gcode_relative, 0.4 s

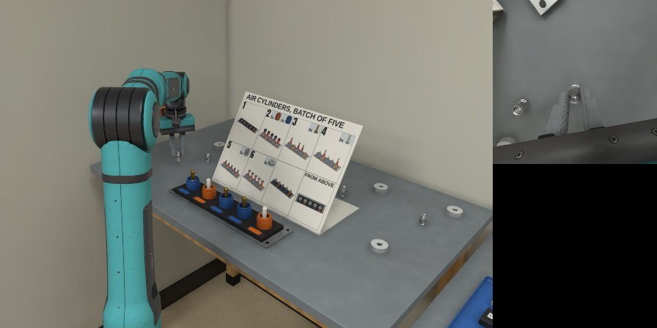R 330 616 61, 0 0 -100, -100 0 0, 18. Base. Camera 12 -708 664, 35 83 -43, 92 -39 1

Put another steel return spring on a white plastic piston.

G91 G1 X14.1 Y-85.7 Z24.6 A0.2 B0.1 C0.0 S10.1
